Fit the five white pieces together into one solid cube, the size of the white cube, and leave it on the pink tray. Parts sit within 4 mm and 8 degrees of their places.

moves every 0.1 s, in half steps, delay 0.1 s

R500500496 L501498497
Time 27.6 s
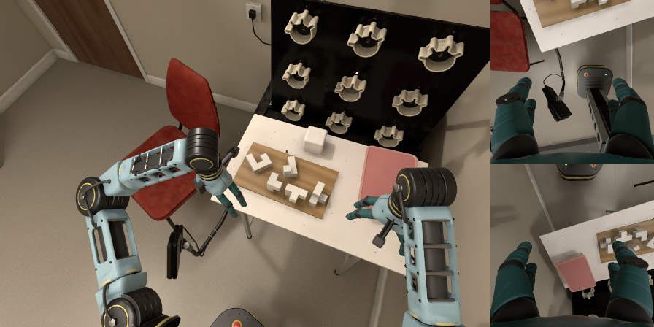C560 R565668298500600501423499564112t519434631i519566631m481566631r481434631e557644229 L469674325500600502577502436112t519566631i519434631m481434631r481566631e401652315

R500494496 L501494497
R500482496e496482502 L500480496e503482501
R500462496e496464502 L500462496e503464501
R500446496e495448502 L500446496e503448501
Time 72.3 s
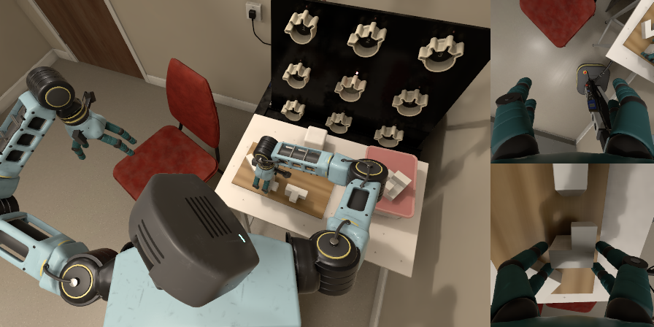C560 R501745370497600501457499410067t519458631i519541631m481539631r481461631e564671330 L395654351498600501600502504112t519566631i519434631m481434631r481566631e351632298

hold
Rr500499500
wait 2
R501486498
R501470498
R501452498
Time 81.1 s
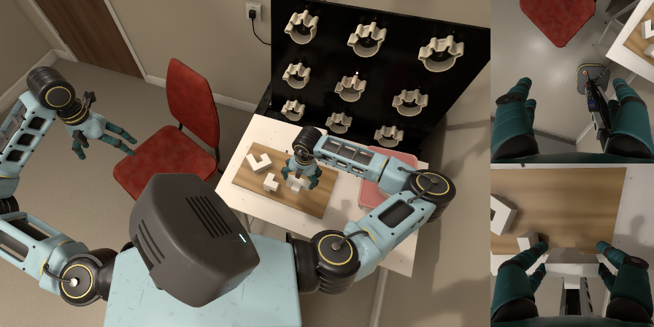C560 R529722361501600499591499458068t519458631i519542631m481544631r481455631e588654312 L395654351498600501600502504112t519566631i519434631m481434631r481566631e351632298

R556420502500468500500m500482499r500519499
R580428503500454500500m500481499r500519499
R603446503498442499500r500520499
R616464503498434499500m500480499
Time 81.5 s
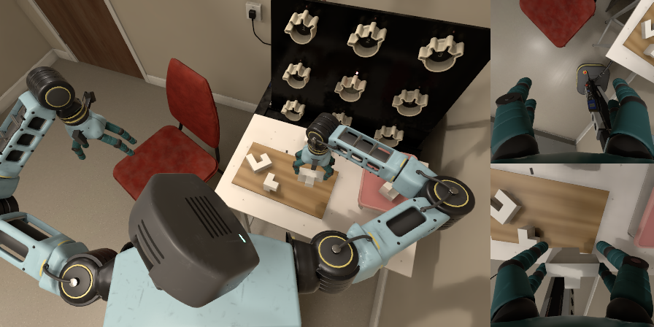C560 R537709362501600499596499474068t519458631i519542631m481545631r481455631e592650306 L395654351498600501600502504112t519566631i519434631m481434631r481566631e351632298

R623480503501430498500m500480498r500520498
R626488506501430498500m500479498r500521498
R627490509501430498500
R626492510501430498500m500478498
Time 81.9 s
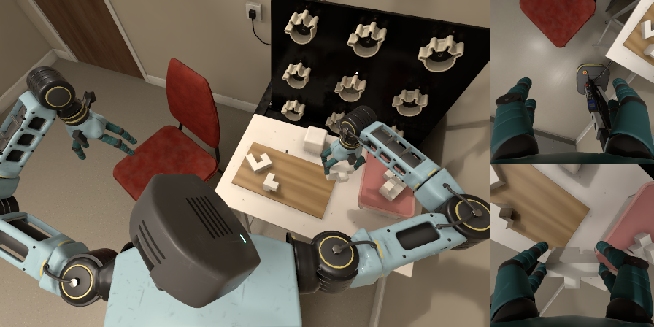C560 R560704363501600500598499520068t519458631i519542631m481545631r481456631e596647294 L395654351498600501600502504112t519566631i519434631m481434631r481566631e351632298

R626494510501434498500r500522498
R627496509501440498500
R625504507501452498500m500477498r500523497
R619518505501466498500
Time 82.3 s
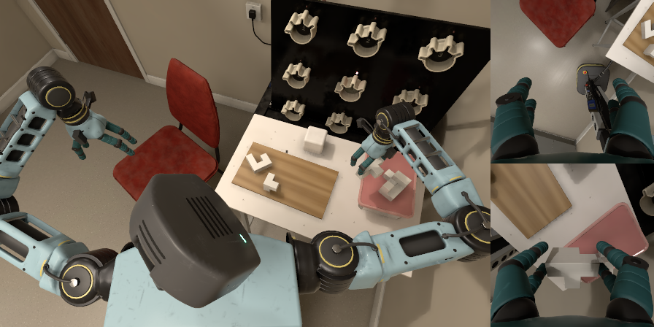C560 R582703364500600501583499556068t519458631i519542631m481545631r481456631e598646288 L395654351498600501600502504112t519566631i519434631m481434631r481566631e351632298

R588544504500480497500
R552564502m500476497r500523497
R522566501m500475497r500524497
R504554501
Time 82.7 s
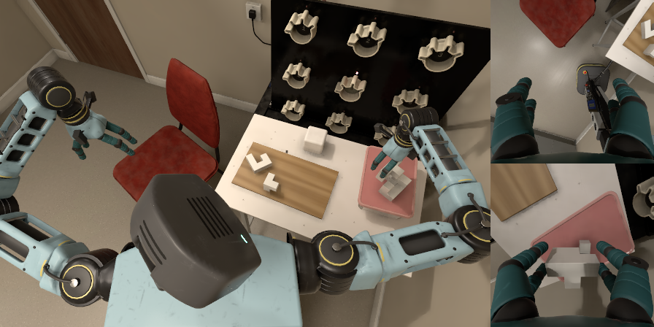C560 R597712365500600500576499565068t519458631i519542631m481545631r481456631e598646288 L395654351498600501600502504112t519566631i519434631m481434631r481566631e351632298

R498532499m500475497
R497514498m500474497r500525497
hold
hold
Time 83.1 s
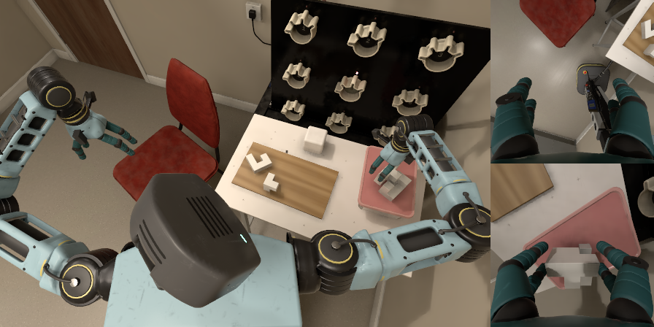C560 R597717365501600501576499565068t519458631i519542631m481545631r481456631e598648289 L395654351498600501600502504112t519566631i519434631m481434631r481566631e351632298

Rm500473496r500526496
hold
Rm500472496r500527496
hold
R497496498m500472496r500528496
hold
Rm500471496
Rr500529496
hold
Rr500530496
R500500497m500470495r500530495
R502504497
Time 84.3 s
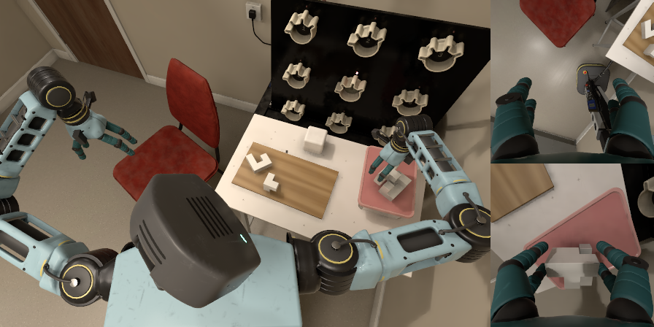C560 R597717365501600501576499565068t519458631i519542631m481544631r481456631e598648289 L395654351498600501600502504112t519566631i519434631m481434631r481566631e351632298

R505506496m500469495r500531495
R505508496500500503500
R502512497r500532495
R500516497m500468495
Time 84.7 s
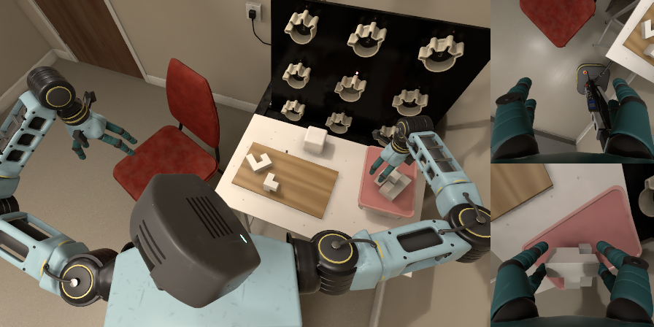C560 R598718365501600501576499565068t519458631i519542631m481544631r481456631e598648289 L395654351498600501600502504112t519566631i519434631m481434631r481566631e351632298

R500520497
R501524496r500533495
R502524494
R501522496m500467494
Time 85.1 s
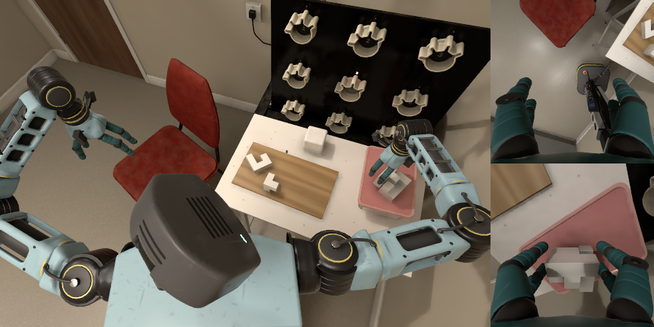C560 R598722365500600501576500565068t519458631i519542631m481544631r481456631e597648290 L395654351498600501600502504112t519566631i519434631m481434631r481566631e351632298

R500516497r500534495
Rr500534494
Rm500466494
Rr500535494
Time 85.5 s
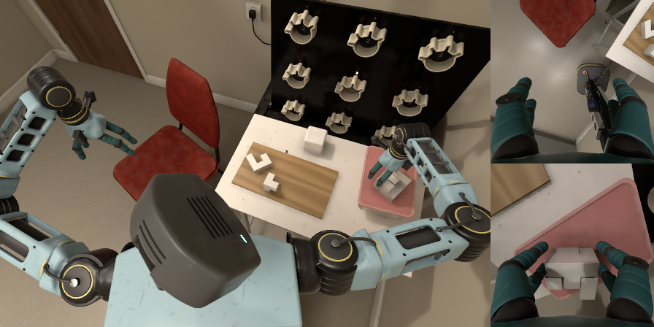C560 R598725365500600501576500565068t519458631i519542631m481544631r481456631e597649290 L395654351498600501600502504112t519566631i519434631m481434631r481566631e351632298

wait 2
Rm500465494r500536494
Rm500465493
R500500497m500464493
Rr500537494
hold
Rr500537493
Rm500463493r500538493
hold
Rt500493500i500507500m500468496r500532496
Rt500488500i500512500m500475499r500526499
Rm500476500r500524500
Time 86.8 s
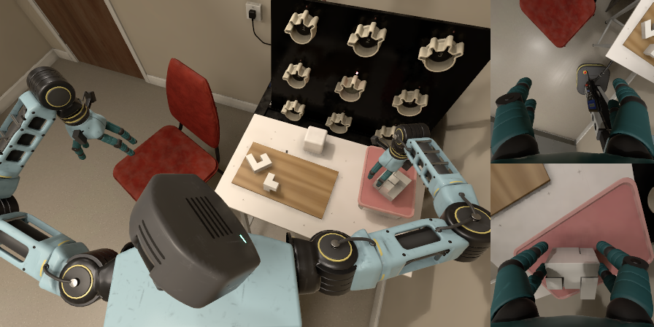C560 R598725364500600501576499565070t519457631i519543631m481544631r481456631e597649290 L395654351498600501600502504112t519566631i519434631m481434631r481566631e351632298

Rm500478501r500523501
Rm500480501r500521501
R501502498m500481501r500519501
Rm500483500r500517500
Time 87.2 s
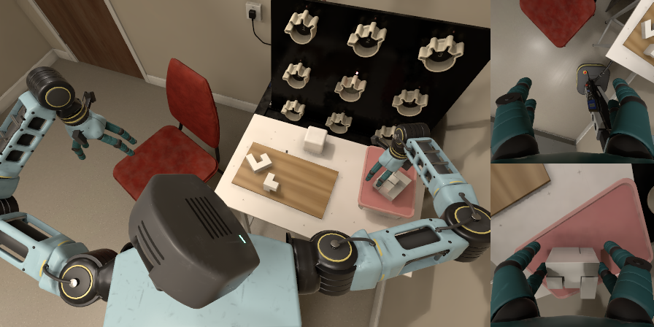C560 R598725364500600501576499565091t519446631i519554631m481545633r481456633e597649290 L395654351498600501600502504112t519566631i519434631m481434631r481566631e351632298

Rm500485500r500515500
Rm500487500r500513500
Rm500489500r500511500
Rm500490500r500509500
Rm500492500r500508500
Rm500494500r500506500
Rm500496500r500505500
Rm500498500r500503500
Rm500499500r500501500
Rm500501499r500500499
R500500497m500502499r500499499
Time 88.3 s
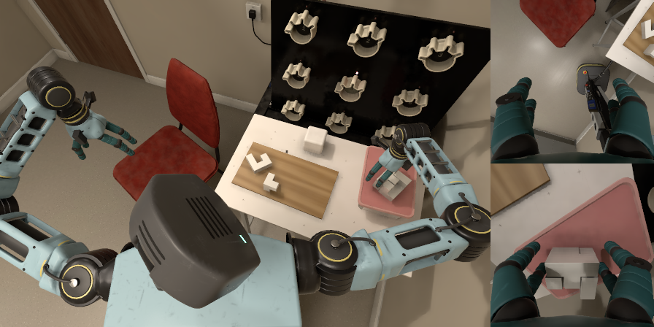C560 R598725364500600501576500565092t519446631i519554631m481546633r481454633e597649290 L395654351498600501600502504112t519566631i519434631m481434631r481566631e351632298

Rm500504499r500497499
Rm500505499r500496499
Rm500506499r500494499
hold
Rm500504500r500496500
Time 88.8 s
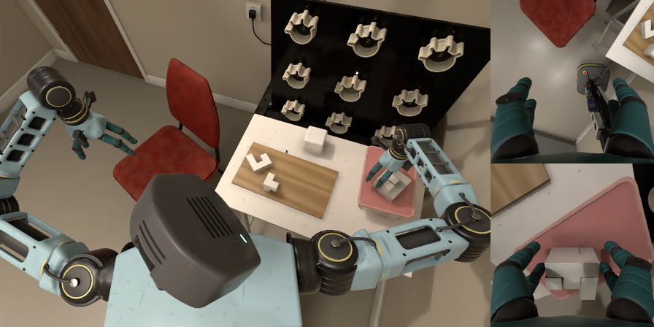C560 R599726364500600501576500565092t519446631i519554631m481551631r481449631e597649290 L395654351498600501600502504112t519566631i519434631m481434631r481566631e351632298

hold
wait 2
R500480497
R498462499
R488446499500502500500
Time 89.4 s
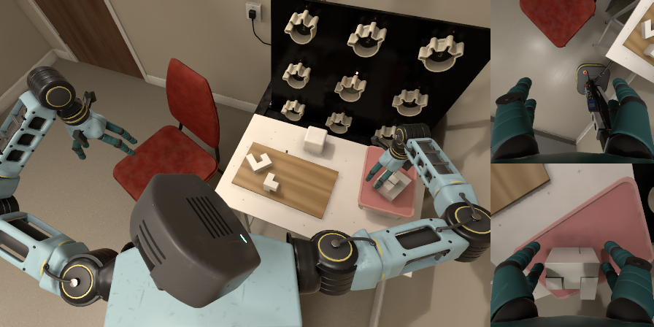C560 R599725364500600501576500565092t519446631i519554631m481555631r481446631e597649290 L395654351498600501600502504112t519566631i519434631m481434631r481566631e351632298

R471442498500506500500
R446450499500516500500
R424464500500526500500
R410480502498538499500
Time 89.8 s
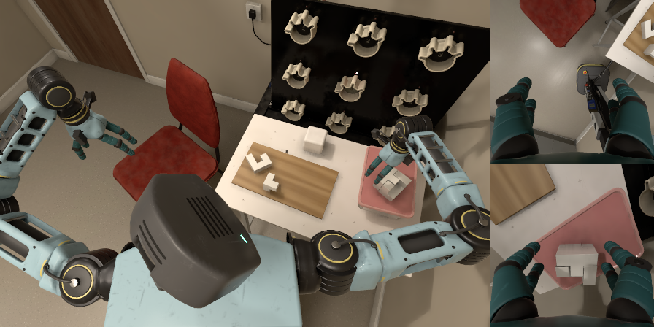C560 R594716364500600501578499562092t519446631i519554631m481555631r481446631e598647288 L395654351498600501600502504112t519566631i519434631m481434631r481566631e351632298

R405490506499550502500
R405498503499564502500
R406502501499576502500
R407502500500586500500
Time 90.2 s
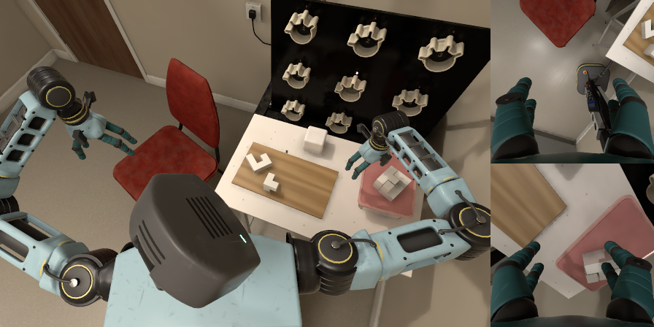C560 R579713366501600500593499538092t519446631i519554631m481555631r481446631e597648290 L395654351498600501600502504112t519566631i519434631m481434631r481566631e351632298

R406502501500594500500
R406502501500598500500
R403504502499598502500
R403504502500598503500e481512548
